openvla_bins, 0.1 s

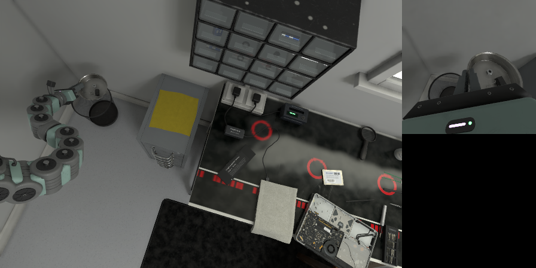R -635 -253 1140, 18 -56 81, 97 -2 -23, 7. Base. Camera 1719, 12 -26 -96

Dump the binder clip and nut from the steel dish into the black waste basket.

127 130 132 128 128 128 0 128 128 128
